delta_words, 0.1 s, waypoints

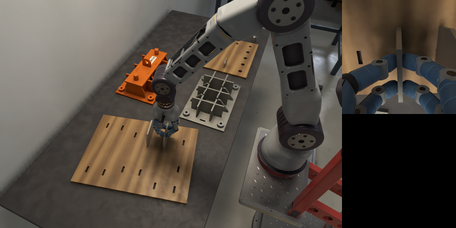R -20 764 583, 0 100 0, -98 0 20, 0, tips 18 -7 146, 18 9 146, -18 9 146, -18 -6 146. Base. Camera 840, 0 75 66, 100 0 0

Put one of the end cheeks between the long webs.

R right 1 up 8 ccw 1t500521487i500468479m500469481r500531480 B500500500
